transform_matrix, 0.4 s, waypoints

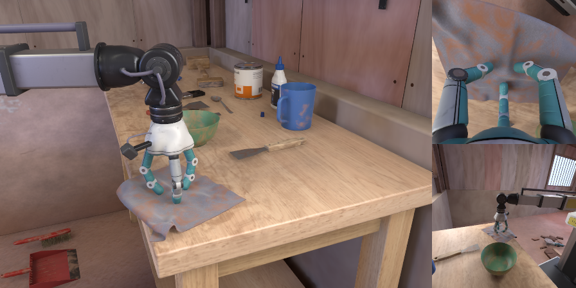R 697 -256 15, 0 0 -100, 4 100 0, 42, tips 0 -30 147, 25 14 146, -26 14 147. Camera 575 -876 378, 30 87 -39, 94 -34 -3
matrix: -0.999 0.040 0.003 0.697 0.040 0.999 0.000 -0.256 -0.003 0.000 -1.000 0.015; gripper: 0.042; thumb: 0.000 -0.030 0.147; index: 0.025 0.014 0.146; middle: -0.026 0.014 0.147

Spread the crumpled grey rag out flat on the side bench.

matrix: -0.998 -0.062 -0.001 0.673 -0.062 0.998 0.002 -0.241 0.001 0.002 -1.000 0.015; gripper: 0.048; index: 0.030 0.017 0.148; middle: -0.026 0.018 0.148
